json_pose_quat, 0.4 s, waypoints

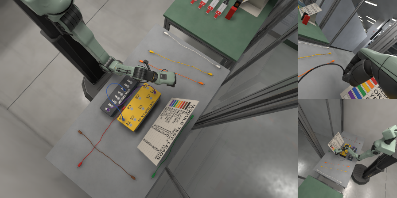R 642 182 180, 30 18 -94, 71 61 35, 0, tips 19 42 149, 22 68 151, 8 54 75, -14 52 67. Base. Camera 761 -192 1289, -14 17 -98, 76 65 0
{"arm": {"position": [0.642, 0.182, 0.180], "rotation": [0.102, 0.416, 0.892, 0.146], "gripper": 0.000, "thumb": [0.019, 0.042, 0.149], "index": [0.022, 0.068, 0.151], "middle": [0.008, 0.054, 0.075], "ring": [-0.014, 0.052, 0.067]}, "base": [0.000, 0.000, 0.000]}

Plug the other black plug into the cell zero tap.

{"arm": {"position": [0.595, 0.138, 0.246], "rotation": [-0.041, 0.539, 0.814, 0.213], "thumb": [0.026, 0.078, 0.133], "index": [0.030, 0.032, 0.133], "middle": [0.008, 0.053, 0.075]}}
